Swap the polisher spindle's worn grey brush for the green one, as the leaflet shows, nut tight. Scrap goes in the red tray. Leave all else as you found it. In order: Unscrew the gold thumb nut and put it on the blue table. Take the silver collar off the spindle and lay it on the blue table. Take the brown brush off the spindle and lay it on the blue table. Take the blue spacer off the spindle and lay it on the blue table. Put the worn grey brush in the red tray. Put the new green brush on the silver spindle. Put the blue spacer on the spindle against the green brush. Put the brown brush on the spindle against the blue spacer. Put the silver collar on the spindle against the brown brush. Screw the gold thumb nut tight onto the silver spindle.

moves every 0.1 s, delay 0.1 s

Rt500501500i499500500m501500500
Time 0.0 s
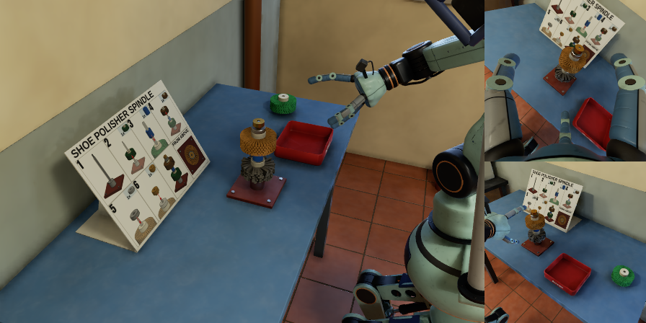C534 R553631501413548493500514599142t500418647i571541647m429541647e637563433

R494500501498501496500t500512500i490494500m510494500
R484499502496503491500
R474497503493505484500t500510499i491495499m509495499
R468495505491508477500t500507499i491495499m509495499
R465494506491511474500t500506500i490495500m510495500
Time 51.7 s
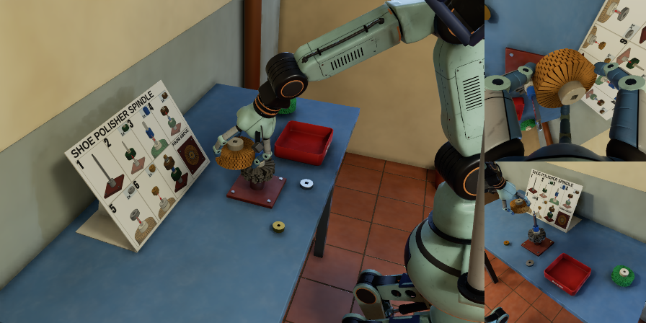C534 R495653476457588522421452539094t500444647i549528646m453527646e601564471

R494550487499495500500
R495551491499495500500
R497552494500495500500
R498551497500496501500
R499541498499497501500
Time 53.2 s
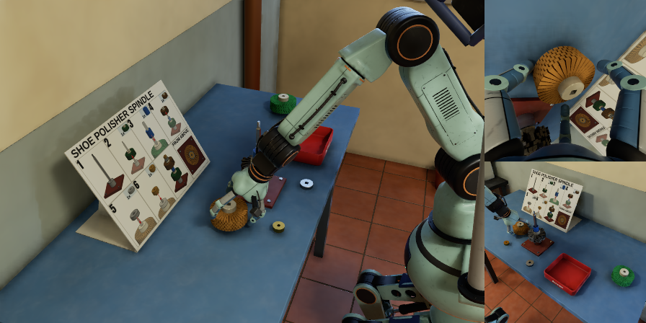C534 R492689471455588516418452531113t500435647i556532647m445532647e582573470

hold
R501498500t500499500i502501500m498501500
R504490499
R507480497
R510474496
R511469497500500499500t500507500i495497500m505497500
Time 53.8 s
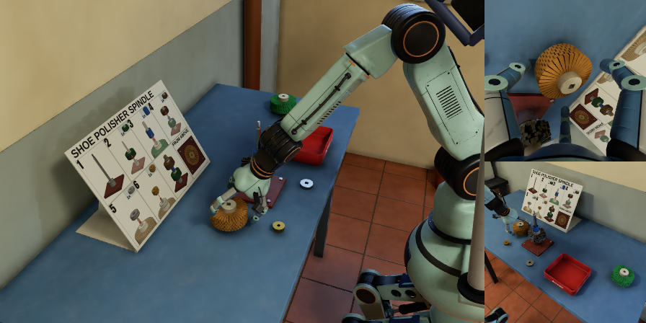C534 R494683470455588516418452531116t500434647i557533647m442533647e588570470

R512462500499502497500t500513500i490494500m510494500
R513457503497503494500i490494500m510494500
R513454509496504491500i490494500m510494500
R512452517495505490500t500503500i490494500m510494500
R512453523494506489500t500503500i490494500m510494500
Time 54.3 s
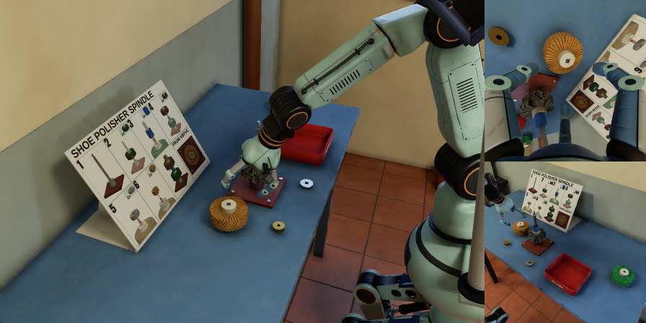C534 R501661472464592514416461537089t500447647i545526647m455526647e602563472

R511456526494506488500t500505500i490494500m510494500
R509459531494506488500t500507500i489494500m511494500
R508462536494506488500t500511500i489494500m511494500
R507466542495506488500t500512500i495498500m505498500
R506473545496506488500t500512500i496498500m504498500
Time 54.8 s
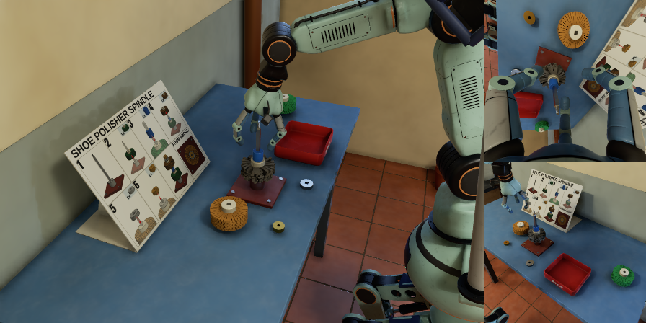C534 R508638488485599506414484549058t500458647i530517647m470517647e602564475

R504488542496505490500t500502499i496498499m504498499
R502503537497504493500t500504498i491494497m509495497
R501519525498503495500t500503499i498499499m502499499
R501529511499502496500t500508499i496497499m505497499
R501533503t500502501i504502502m496502502
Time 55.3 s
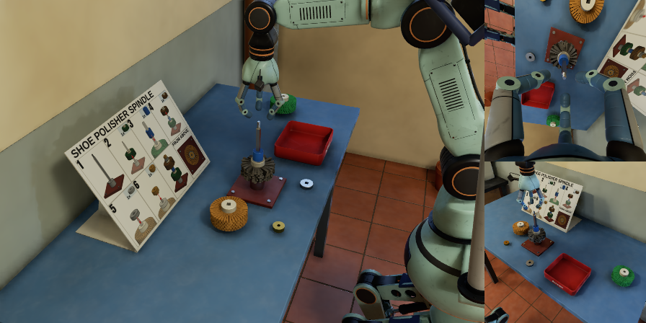C534 R510639506499600499417499556042t500467646i523514645m476514645e593569481

R500533501i499500500m501500500
R500533500t500499501i504502501m496502501
R500532500
R500532501
R500529501
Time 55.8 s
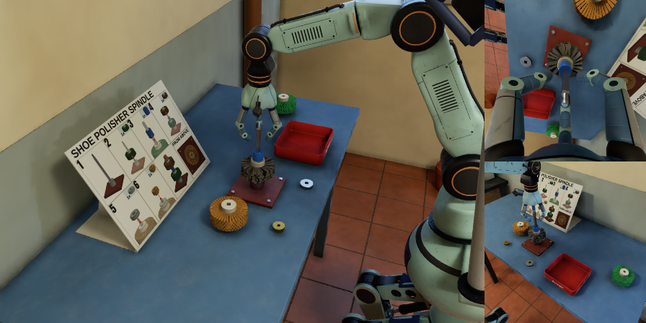C534 R510657506500600500417500556045t500469647i526515646m474515646e589571482

R500523501
R500515500
R500508500
hold
hold
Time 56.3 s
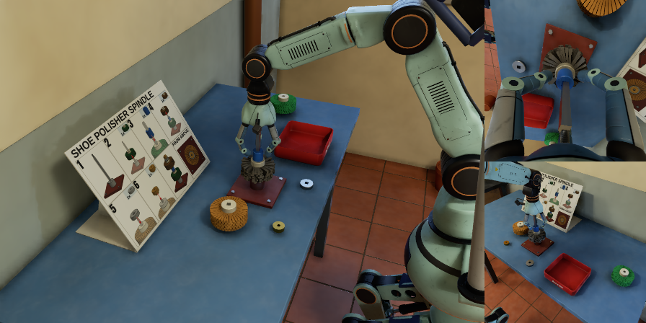C534 R510666507500600500417500556046t500469647i527515646m473515646e587572482

R500500500t500505500i496498500m504498500
hold
Rt500505500i496498500m504498500
Rt500505500i496498500m504498500
Rt500505500i496498500m504498500
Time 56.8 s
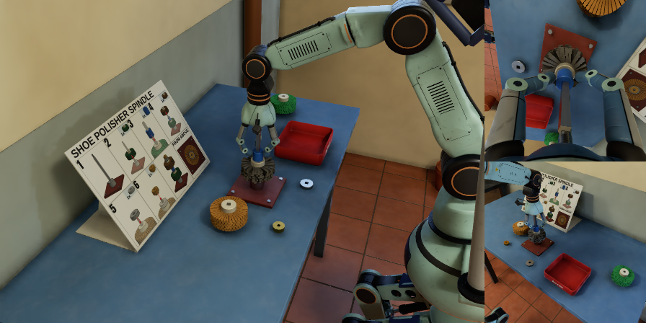C534 R510666507500600500417500556035t500475647i523513646m478513646e587572482

Rt500505500i496498500m504498500
Rt500505500i496498500m504498500
Rt500499500i496498500m504498500
Ri501500500m504497500
Rt500506498i496497498m504497498
Rt500511496i490495495m509495495
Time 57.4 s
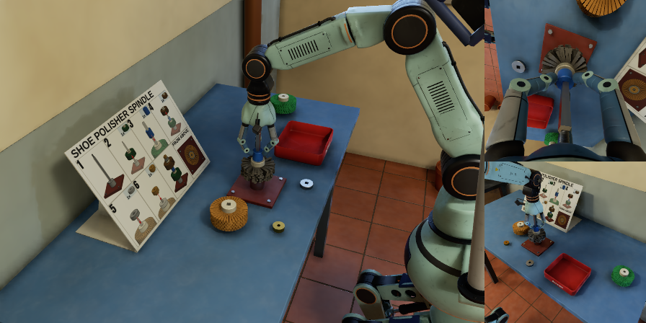C534 R510666507500600500417500556027t500478647i520511647m483510647e587572482

Rt500511496
hold
R500498500i491494496
R500489500
R499479499i490493495m509494495
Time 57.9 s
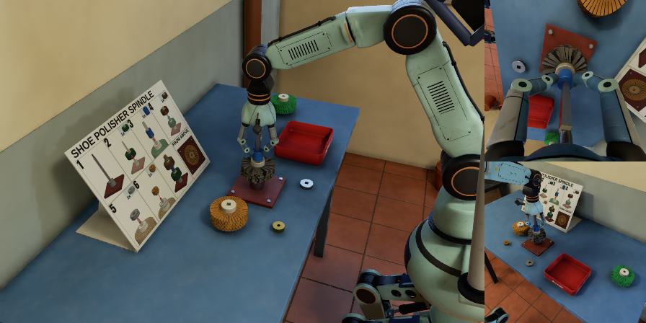C534 R510664507500600500417500556025t500480647i518511646m483510646e588571482

R499472499
R499468500t500511496i489493495m511493495
R499468500t500512495i488492494m512493494
R500468500i487492494
R500468500
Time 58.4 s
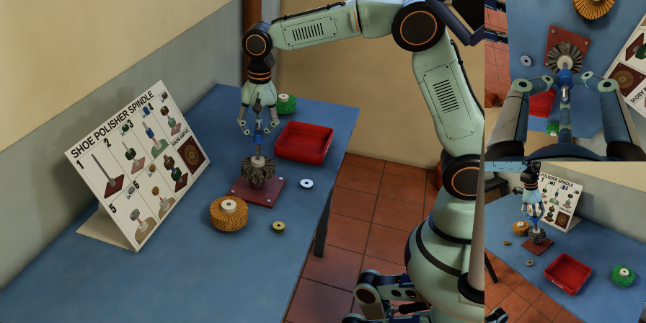C534 R510649507500600500417500556024t500480647i518510646m483510646e591570481

R501469500
R500469499
R501470498
R506481494
R513497488
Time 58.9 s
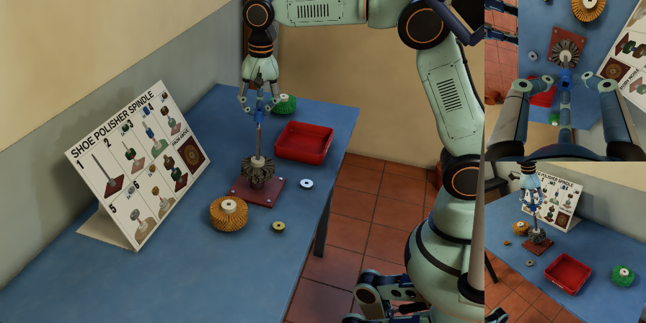C534 R510633506499600500417500556024t500480647i518511646m483510646e593568480

R520516481
R524531476
R525540475
R523543478
R521544480
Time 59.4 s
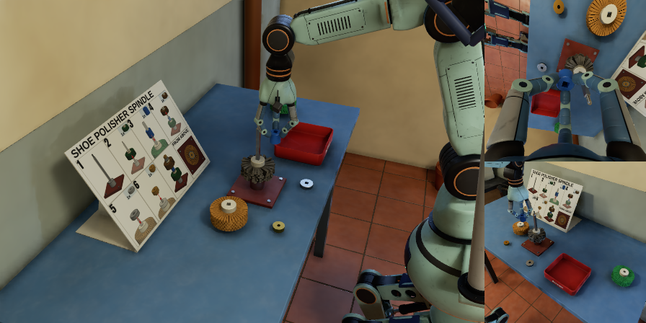C534 R522647494500600500417500556024t500480647i518511646m483510646e604563476

R519546481
R517548483
R515550485
R512552488
R508551492
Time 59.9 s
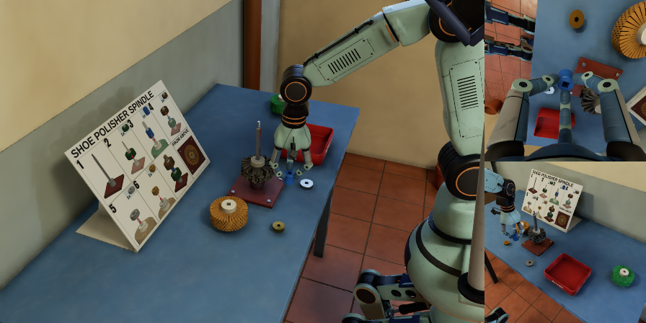C534 R532676485500600500417500556024t500480647i518511646m483510646e602564475

R504542497
R501531499
R501521500i488491493
R501515500t500508496i491493495m510495495
R500508500t500503499i497498499m503498499
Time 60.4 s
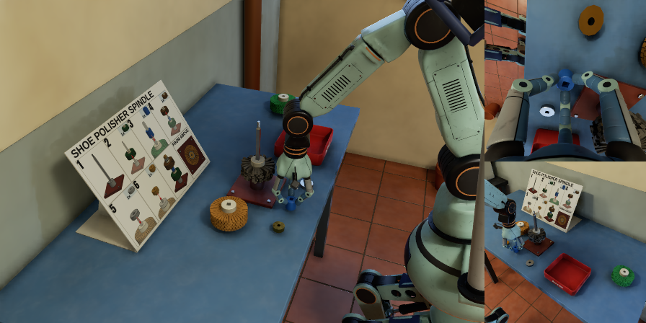C534 R533692484500600500417500556024t500480647i518510646m483510646e594568477

Rt500499500i501501500m499500500
Rt500497500i502502500m497501500
Rt500495500i504503500m496502500
Rt500489500i508505500m491505500
Rt500492500i506503500m493504500
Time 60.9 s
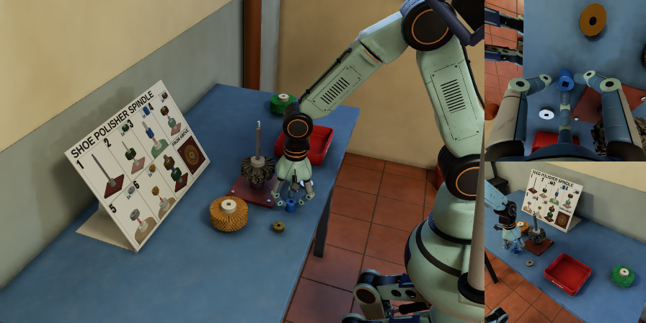C534 R533693484500600500417500556037t500473647i523514646m478513646e593568477

hold
hold
hold
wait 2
R501489500t500488500i511506500m489506500
R500478501501500501500t500476500i521512500m479512500
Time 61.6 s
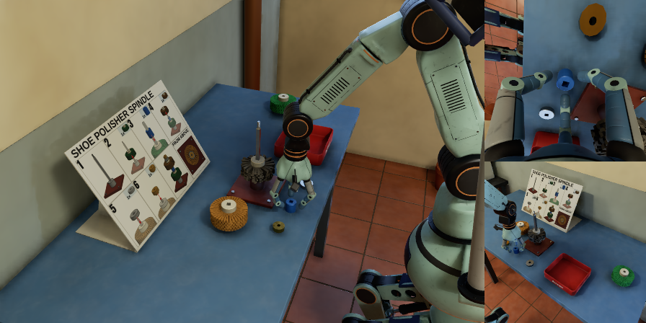C534 R533691484500600500417500556051t500466647i529516646m471517646e594567477

R495469506505501507500t500468500i529517500m471517500
R490466513509501512500
R485467519511501516500
R481472523512501518500
R477480527513501518500i501501500
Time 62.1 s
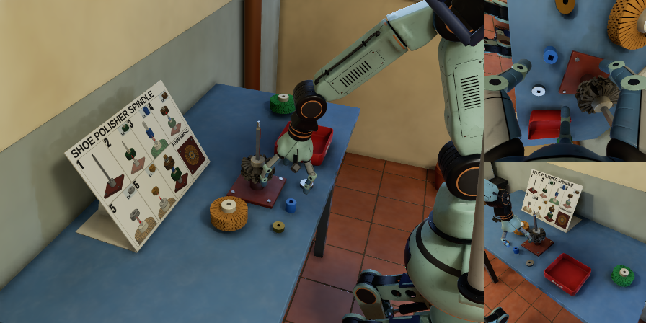C534 R526674492477596515421473555116t500434647i557533647m443533647e609561474

R475488529512501516500
R478501522508501511500
R481512516504501506500
R485517512502500503500
R488517510
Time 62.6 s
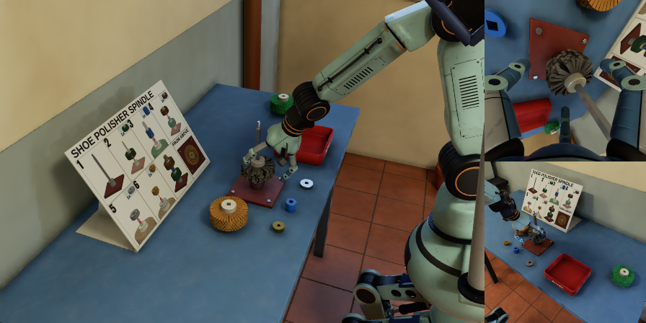C534 R514676503461588527429453552117t500434647i558533647m442533646e604563476

R490514508
R493511506t500506500i496497500m505497500
R497506503
R499502501t500504500i496498500m505497500
Ri496498500m505497500
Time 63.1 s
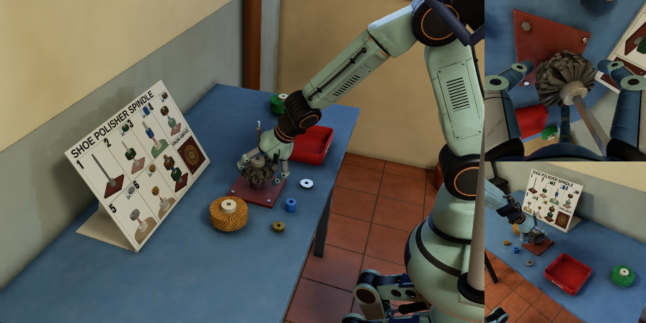C534 R511680506461588528429452552107t500439647i554531647m447531646e598566477

Ri496498500m505497500
Rt500501500i496497500m505497500
Rt500503500i499500500m505497500
Rt500504500m501500500
Rt500504500
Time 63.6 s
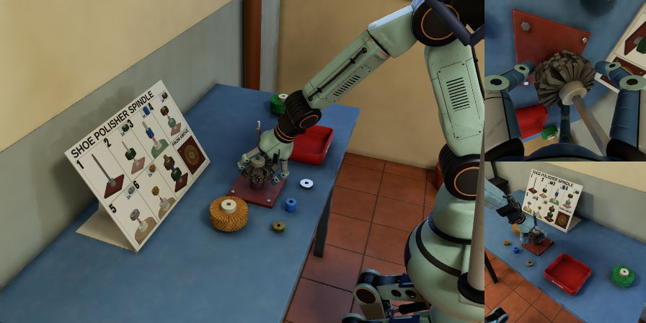C534 R511680506461588528429452552100t500442647i552530647m452528646e598566477

Rt500504500
hold
Rt500499500i499499500m501499500
Rt500505500i490494500m510494500
Rt500512499i481489499m519489498
Rt500518499i476486498m524486497
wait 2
Rt500516498
hold
R500498500
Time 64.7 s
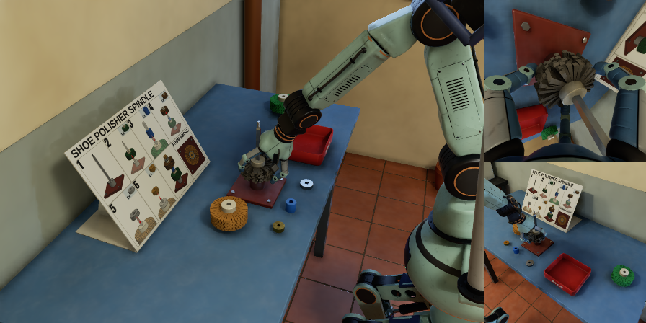C534 R511680506461588528429452552094t500446647i549528647m453527646e598566477

R500489500
R500480500
R501474500
R500469499
R500468498
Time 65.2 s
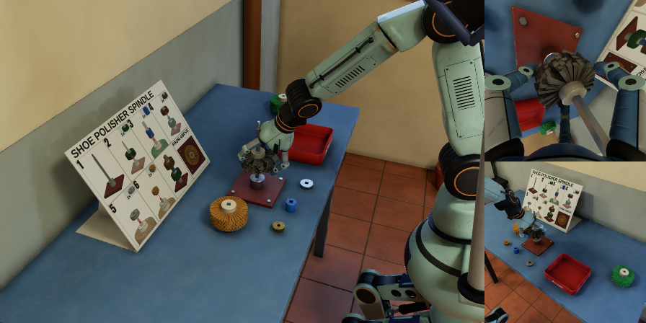C534 R511669506461588528429452551094t500446647i550528647m453527646e605563476

R500470499
R500469499
R501468500
R501469500
R501469501
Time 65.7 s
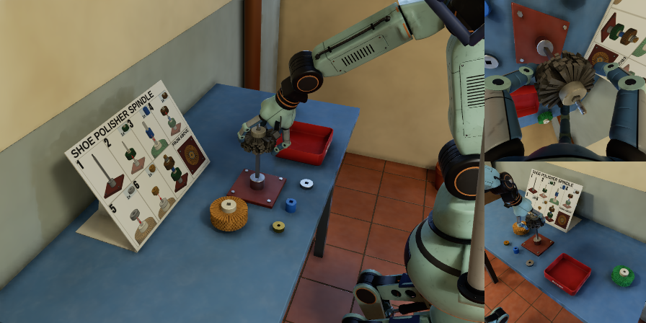C534 R511653506461588528429452551094t500446647i549528647m453527647e613560474

R500468501
R499468500
R499468499
R500468500
R503472503500501500500
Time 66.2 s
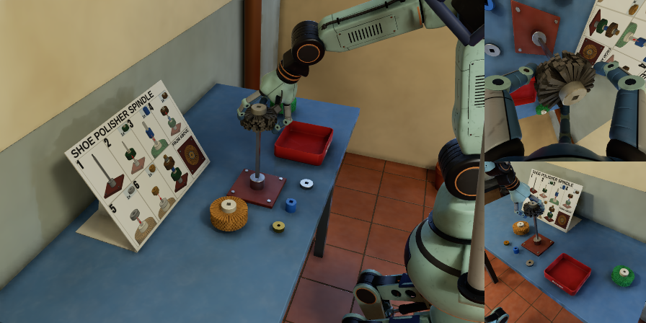C534 R511637506461588528429452551094t500446647i549528647m453526647e618559473

R506479508500503500500
R515493519500506500500
R523505531500509500500
R527514537500511500500
R529519538501513500500
